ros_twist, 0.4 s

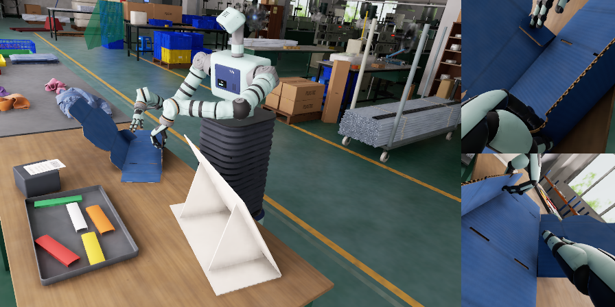R 539 -168 833, 14 11 -98, 77 61 18, 26, tips 47 87 62, 23 120 81, 4 131 83. L 557 59 841, -20 16 -97, -77 58 26, 0, tips 13 -30 104, 17 -39 103, 3 -40 104. Base. Camera 1388 1231 1462, -68 -61 -40, -70 71 10

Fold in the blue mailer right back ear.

right_twist: {linear: {x: -0.076, y: -0.081, z: -0.001}, angular: {x: 0.00, y: 0.00, z: 0.12}}
right_gripper: {position: 0.025}
right_thumb: {thumb_x: 0.000, thumb_y: 0.000, thumb_z: 0.000}
right_index: {index_x: 0.000, index_y: 0.000, index_z: 0.000}
right_middle: {middle_x: -0.002, middle_y: -0.004, middle_z: 0.001}
left_twist: {linear: {x: 0.000, y: 0.001, z: 0.000}, angular: {x: 0.00, y: 0.00, z: 0.00}}
left_gripper: {position: 0.000}
left_thumb: {thumb_x: 0.000, thumb_y: 0.000, thumb_z: 0.000}
left_index: {index_x: 0.000, index_y: 0.000, index_z: 0.000}
left_middle: {middle_x: 0.000, middle_y: 0.000, middle_z: 0.000}
cmd_vel: {linear: {x: 0.000, y: 0.000}, angular: {z: 0.000}}
